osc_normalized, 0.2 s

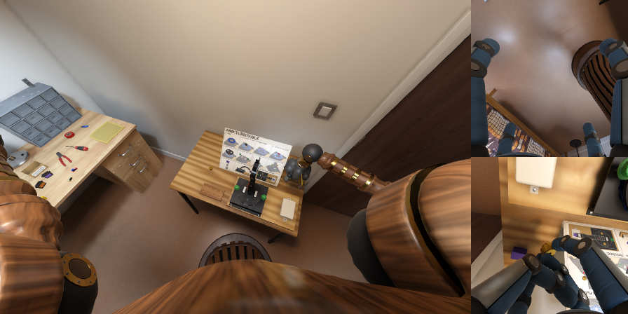R 464 -383 147, 7 3 -100, 89 45 8, 0, tips 0 33 118, 19 0 181, 0 -5 152, -20 1 182. L 0 673 421, 0 -1 -100, 95 -32 1, 195, tips 0 110 179, 110 0 179, 0 -110 179, -110 0 179. Base. Camera 103 -9 987, 54 -7 -84, -13 -99 0

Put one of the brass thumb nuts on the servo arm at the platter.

[-0.140, 0.145, -0.064, -0.028, 0.059, 0.045, 1.00, 0.000, 0.000, 0.000, 0.000, 0.000, 0.000, 0.000, 0.000, 0.000, 0.000, 0.000, 0.000, 0.000, 0.003, -0.001, 0.000, 0.000, 0.000, -1.00, 0.000, 0.000, 0.000, 0.000, 0.000, 0.000, 0.000, 0.000, 0.000, 0.000, 0.000, 0.000, 0.000, 0.000, 0.000]
